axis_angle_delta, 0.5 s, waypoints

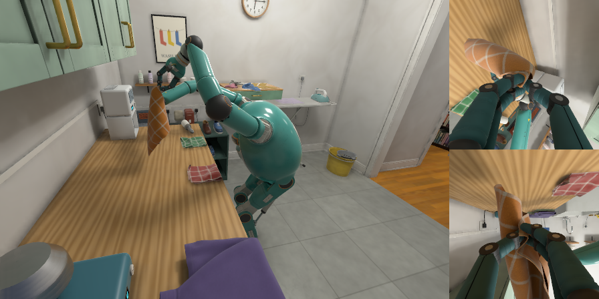R 581 169 1056, -16 91 -40, -98 -18 -3, 0, tips 0 -5 146, 12 2 147, -12 5 147. L 537 195 1276, 67 -17 -72, 68 -23 69, 0, tips 0 6 147, 12 -6 147, -12 -4 148. Base. Camera 300 1152 1433, -6 -89 -44, -100 5 3

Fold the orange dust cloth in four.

right position: 0.9 -2.0 1.5; rotation: -0.42 -0.75 0.52 13.6; gripper: 0.0; thumb: 0.0 2.0 -1.2; index: 0.0 -1.6 -0.8; middle: 0.0 -1.5 -0.8
left position: -3.1 -1.4 -0.5; rotation: 0.45 0.34 -0.83 11.8; thumb: 0.0 -2.3 -1.2; index: 0.0 1.7 -0.8; middle: 0.0 1.8 -1.0
base: 0.0 -0.1 0.0
